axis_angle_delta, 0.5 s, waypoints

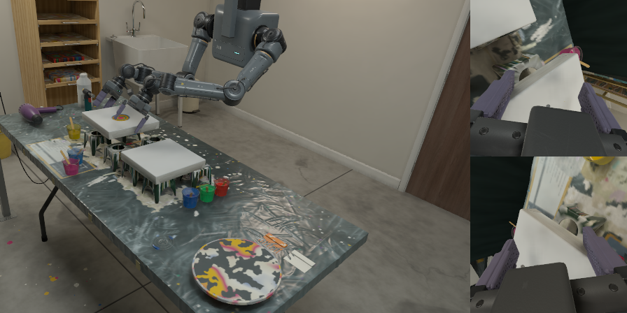R 691 -212 955, 66 -2 -75, -66 -49 -57, 94. L 696 19 953, 65 0 -76, 65 -51 56, 94. Base. Camera 1523 1398 1628, -67 -59 -45, -70 71 11

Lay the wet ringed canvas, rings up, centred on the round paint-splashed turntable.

right position: 0.0 1.9 0.2; rotation: 0.95 0.02 -0.32 3.5
left position: -0.3 -1.9 0.5; rotation: -0.93 -0.10 0.37 3.7
base: 0.8 8.4 0.0
